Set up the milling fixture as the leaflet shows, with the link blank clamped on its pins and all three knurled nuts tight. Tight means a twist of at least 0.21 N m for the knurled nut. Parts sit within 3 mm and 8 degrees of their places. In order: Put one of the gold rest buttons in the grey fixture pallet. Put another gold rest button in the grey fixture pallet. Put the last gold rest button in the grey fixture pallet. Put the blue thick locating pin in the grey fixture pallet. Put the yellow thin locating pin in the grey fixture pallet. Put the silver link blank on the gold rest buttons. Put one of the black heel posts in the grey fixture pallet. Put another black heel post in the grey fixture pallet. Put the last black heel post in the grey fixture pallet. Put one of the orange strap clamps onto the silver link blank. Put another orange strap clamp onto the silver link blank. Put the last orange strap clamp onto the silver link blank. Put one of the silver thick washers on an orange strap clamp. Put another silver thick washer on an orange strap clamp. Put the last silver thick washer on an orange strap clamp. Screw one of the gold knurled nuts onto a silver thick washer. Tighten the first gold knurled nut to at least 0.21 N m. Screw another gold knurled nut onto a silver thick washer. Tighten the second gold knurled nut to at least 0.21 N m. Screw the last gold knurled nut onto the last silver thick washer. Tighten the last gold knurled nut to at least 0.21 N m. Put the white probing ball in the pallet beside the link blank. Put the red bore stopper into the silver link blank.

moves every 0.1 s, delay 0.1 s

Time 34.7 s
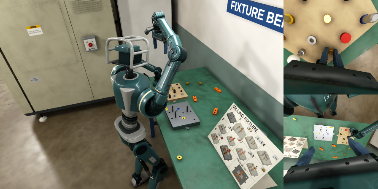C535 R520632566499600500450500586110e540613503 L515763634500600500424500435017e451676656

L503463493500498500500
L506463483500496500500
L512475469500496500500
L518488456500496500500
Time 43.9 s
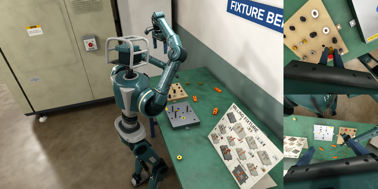C535 R520632566500600500450500586110e540613503 L535744611501600500444500417018e473671650

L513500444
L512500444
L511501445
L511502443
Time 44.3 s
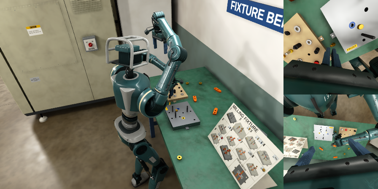C535 R520632566500600500450500586110e540613503 L540744587500600500444500417002e490671641

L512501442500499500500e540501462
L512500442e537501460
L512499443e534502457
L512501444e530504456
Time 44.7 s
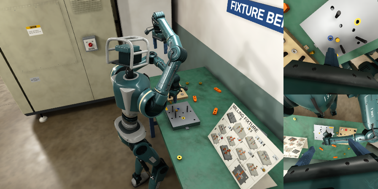C535 R520632566500600500450500586110e540613503 L544745563500600501445501417000e506672626

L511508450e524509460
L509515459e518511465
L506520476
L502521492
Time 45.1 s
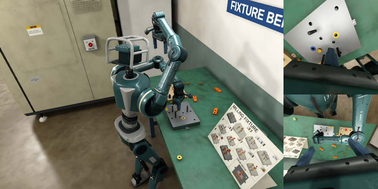C535 R520632566499600500450500586110e540613503 L548747542500600501445500417000e517675608

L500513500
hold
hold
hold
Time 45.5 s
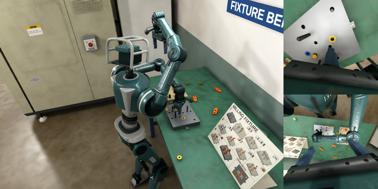C535 R520632566500600500450500586110e540613503 L549753540500600500445500417000e518678606

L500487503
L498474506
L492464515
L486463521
